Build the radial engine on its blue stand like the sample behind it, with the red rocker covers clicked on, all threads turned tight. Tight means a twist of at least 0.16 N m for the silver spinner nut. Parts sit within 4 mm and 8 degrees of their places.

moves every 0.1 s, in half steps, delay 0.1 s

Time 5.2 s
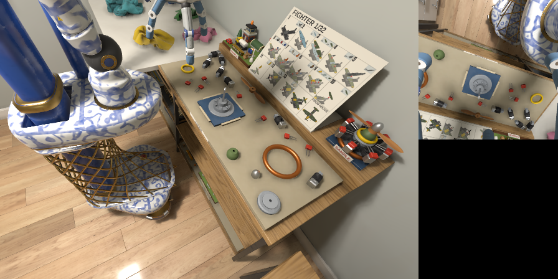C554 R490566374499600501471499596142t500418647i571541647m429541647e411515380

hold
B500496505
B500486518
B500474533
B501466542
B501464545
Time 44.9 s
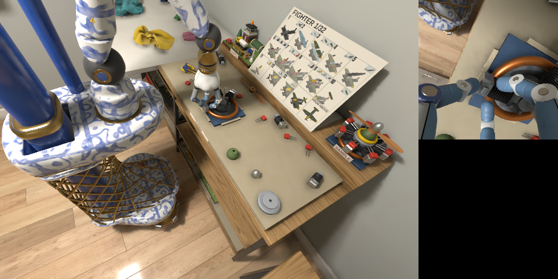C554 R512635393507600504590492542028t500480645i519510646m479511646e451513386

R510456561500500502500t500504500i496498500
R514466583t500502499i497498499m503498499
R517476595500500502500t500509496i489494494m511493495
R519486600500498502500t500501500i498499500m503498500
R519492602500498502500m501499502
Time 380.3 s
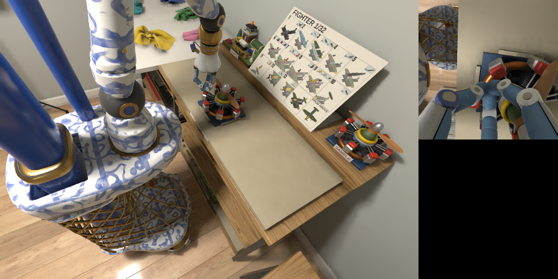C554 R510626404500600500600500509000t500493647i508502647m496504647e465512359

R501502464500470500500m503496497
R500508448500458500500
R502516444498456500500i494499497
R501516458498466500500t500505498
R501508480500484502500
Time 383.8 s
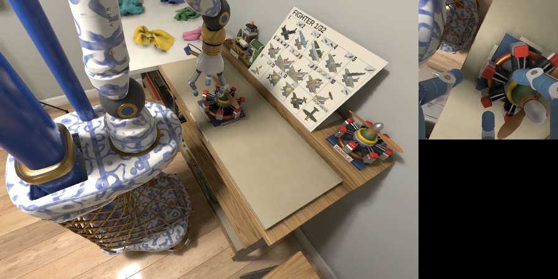C554 R511619393500600500591500542069t500457647i537521646m463521646e455511353

R504458502
R504460502
R504460502
R504460502
R504464502
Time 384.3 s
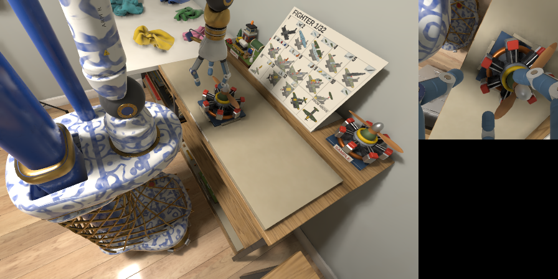C554 R512608393500600500591500542070t500457647i537521646m463521646e451511351

R504470502
R502474500
R502478500
R502482502
R504488502
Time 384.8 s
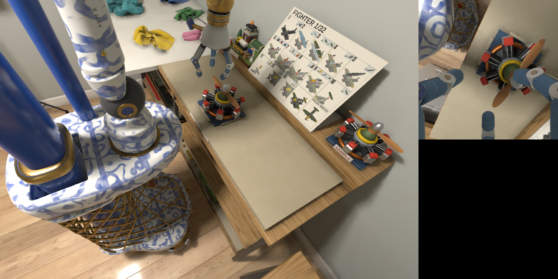C554 R513599394500600500591500542070t500457647i537521646m463521646e449511350

R502494500
hold
hold
hold
hold
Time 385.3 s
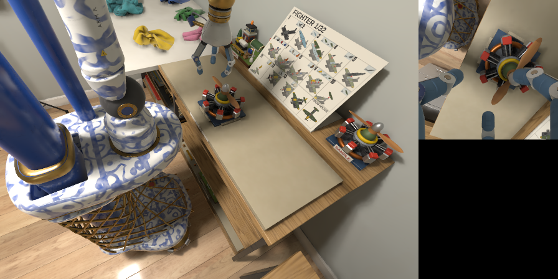C554 R513597394500600500591500542070t500457647i537521646m463521646e449511350

hold
hold
hold
hold
hold
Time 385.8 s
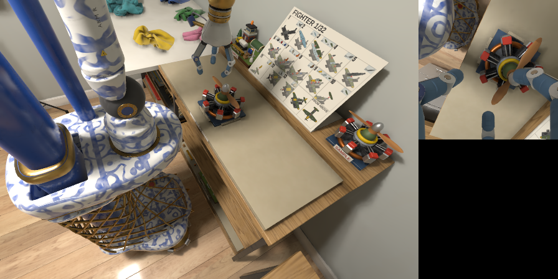C554 R513597394500600500591500542070t500457647i537521646m463521646e449511350

done
